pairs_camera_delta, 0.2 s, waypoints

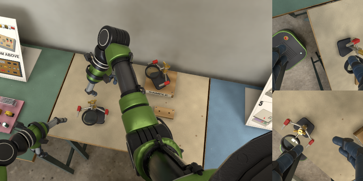R -125 -12 883, -2 44 90, 75 -59 31, 64, tips 0 -37 146, 12 37 147, -12 50 147. L -304 168 861, 13 22 97, 53 -84 12, 121, tips 0 70 145, 12 -68 146, -12 -68 147. Base. Camera 995, 2 -44 -90

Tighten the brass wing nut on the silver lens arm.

R: position x=+3 y=-3 z=+1 rotation rx=-0.1 ry=+0.3 rz=-0.1 grip=+1 thumb thumb_x=+0 thumb_y=-1 thumb_z=+0 index index_x=+0 index_y=+1 index_z=+0 middle middle_x=+0 middle_y=-5 middle_z=+0 | L: position x=-2 y=+0 z=-2 rotation rx=-0.2 ry=-0.1 rz=+0.1 grip=-1 thumb thumb_x=+0 thumb_y=+0 thumb_z=+0 index index_x=+0 index_y=+1 index_z=+0 middle middle_x=+0 middle_y=+0 middle_z=+1 | base forward=+0 left=+0 turn_left=+0.0
